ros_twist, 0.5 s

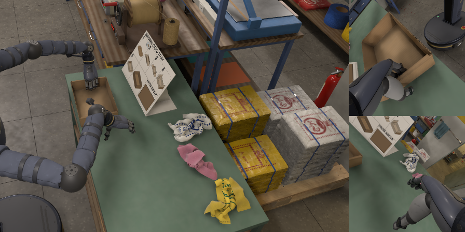R 590 -86 1042, -1 0 -100, 97 26 -1, 96, tips 15 -12 123, 21 106 124, 4 106 125, -13 107 122, -28 105 102. L 563 473 862, 1 20 -98, 10 97 20, 27, tips 15 -32 124, 21 -72 125, 5 -75 123, -12 -74 120, -27 -77 109. Base. Camera 313 -1116 2270, 33 62 -72, 93 -36 11

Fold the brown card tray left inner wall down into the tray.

right_twist: {linear: {x: 0.000, y: 0.000, z: 0.000}, angular: {x: 0.00, y: 0.00, z: 0.00}}
right_gripper: {position: 0.096}
right_thumb: {thumb_x: 0.000, thumb_y: 0.000, thumb_z: 0.000}
right_index: {index_x: 0.000, index_y: 0.000, index_z: 0.000}
right_middle: {middle_x: 0.000, middle_y: 0.000, middle_z: 0.000}
right_ring: {ring_x: 0.000, ring_y: 0.000, ring_z: 0.000}
right_little: {little_x: 0.000, little_y: 0.000, little_z: 0.000}
left_twist: {linear: {x: 0.000, y: 0.000, z: 0.000}, angular: {x: 0.00, y: 0.00, z: 0.00}}
left_gripper: {position: 0.062}
left_thumb: {thumb_x: 0.001, thumb_y: 0.008, thumb_z: 0.000}
left_index: {index_x: -0.001, index_y: -0.028, index_z: -0.002}
left_middle: {middle_x: -0.002, middle_y: 0.002, middle_z: 0.002}
left_ring: {ring_x: 0.000, ring_y: 0.001, ring_z: 0.001}
left_little: {little_x: 0.000, little_y: 0.000, little_z: 0.000}
cmd_vel: {linear: {x: 0.000, y: 0.000}, angular: {z: 0.000}}
